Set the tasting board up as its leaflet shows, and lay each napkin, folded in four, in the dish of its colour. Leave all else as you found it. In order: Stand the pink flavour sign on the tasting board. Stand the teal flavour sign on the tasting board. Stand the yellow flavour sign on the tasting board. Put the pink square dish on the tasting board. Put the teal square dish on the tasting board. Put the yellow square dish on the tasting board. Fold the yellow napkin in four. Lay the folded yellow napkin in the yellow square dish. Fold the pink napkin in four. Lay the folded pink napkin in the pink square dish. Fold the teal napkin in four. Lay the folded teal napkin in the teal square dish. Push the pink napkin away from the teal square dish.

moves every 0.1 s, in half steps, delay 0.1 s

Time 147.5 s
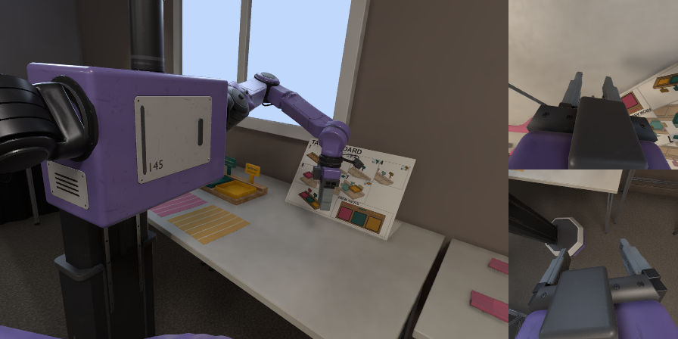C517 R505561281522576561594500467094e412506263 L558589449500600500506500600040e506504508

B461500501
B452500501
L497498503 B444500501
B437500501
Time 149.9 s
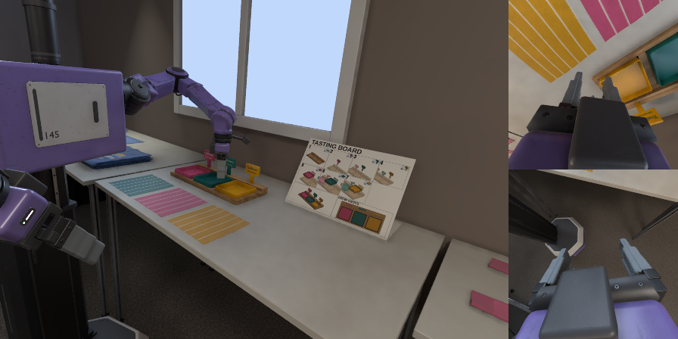C517 R436561332515576563597500477094e348506305 L472589504500600500496500600040e412504559

B500500572
R500500502 L498500502 B500500578
B500500583
B500500586
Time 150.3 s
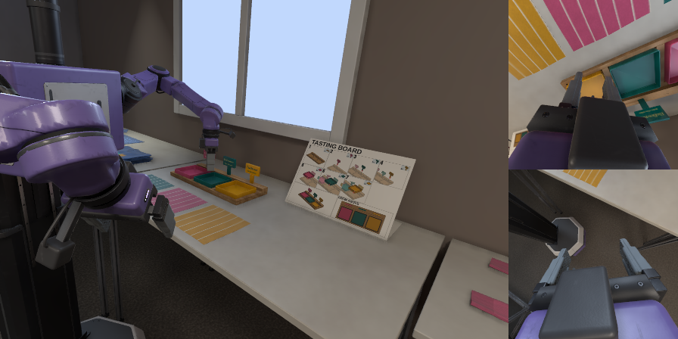C517 R458561352501576565600500499094e375505306 L455589528500600500475500597040e388504568

B500500588
B500500589
B500500589
B500500587
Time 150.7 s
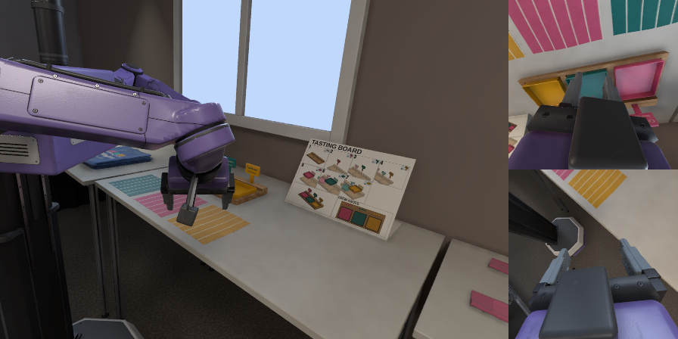C517 R476561379485576563597500523094e407505315 L431589549500600500452500588040e356504572

B500500584
B500500580
B500500575
B500500569
